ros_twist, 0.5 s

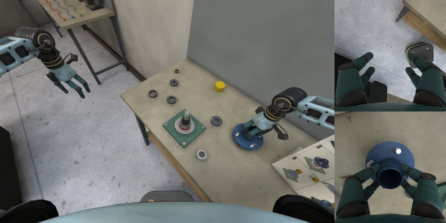R 390 -390 74, -1 0 -100, -26 97 0, 39, tips 19 -28 130, 19 28 131, -19 27 131, -19 -28 131. L 549 393 187, 0 0 -100, -34 -94 0, 71, tips 19 44 131, 19 -43 131, -19 -44 131, -19 44 131. Base. Camera 126 -2 621, 57 -1 -82, -2 -100 0

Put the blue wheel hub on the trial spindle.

right_twist: {linear: {x: 0.006, y: 0.021, z: 0.058}, angular: {x: 0.00, y: 0.00, z: 0.00}}
right_gripper: {position: 0.024}
right_thumb: {thumb_x: 0.000, thumb_y: 0.000, thumb_z: 0.000}
right_index: {index_x: 0.000, index_y: 0.000, index_z: 0.000}
right_middle: {middle_x: 0.000, middle_y: 0.000, middle_z: 0.000}
right_ring: {ring_x: 0.000, ring_y: 0.000, ring_z: 0.000}
left_twist: {linear: {x: 0.001, y: -0.002, z: 0.000}, angular: {x: 0.00, y: 0.00, z: 0.00}}
left_gripper: {position: 0.072}
left_thumb: {thumb_x: 0.000, thumb_y: 0.000, thumb_z: 0.000}
left_index: {index_x: 0.000, index_y: 0.000, index_z: 0.000}
left_middle: {middle_x: 0.000, middle_y: 0.000, middle_z: 0.000}
left_ring: {ring_x: 0.000, ring_y: 0.000, ring_z: 0.000}
cmd_vel: {linear: {x: 0.000, y: 0.000}, angular: {z: 0.000}}
